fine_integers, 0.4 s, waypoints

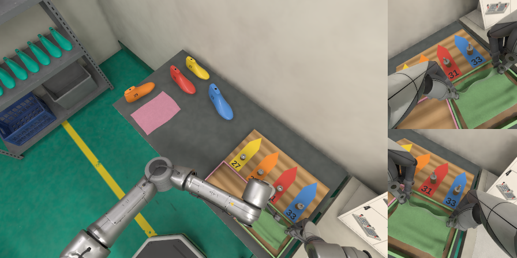R 631 -237 66, -33 21 -92, 93 -11 -36, 0, tips 18 45 135, 17 58 136, 7 49 68, -11 46 60. L 648 -99 66, -37 -13 -92, -93 11 36, 0, tips 17 -42 137, 18 -55 135, 7 -48 67, -11 -47 60. Base. Camera 466 19 978, 26 31 -91, 65 -76 -7
63131,-23670,6563,-20862,-17912,1578,0,1753,4513,13536,1743,5842,13642,700,4853,6764,-1069,4625,6007,64781,-9867,6646,18657,-20370,-2178,0,1685,-4162,13655,1804,-5500,13549,671,-4837,6732,-1083,-4701,5999,0,0,0

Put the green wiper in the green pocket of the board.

63622,-23718,5426,-20824,-17868,1641,0,2026,6867,12570,2180,3425,12642,701,4832,6738,-1065,4543,6073,65311,-9920,5497,18608,-20286,-2304,0,2090,-7190,12549,2155,-3284,12622,670,-4839,6723,-1082,-4708,6002,2,10,1
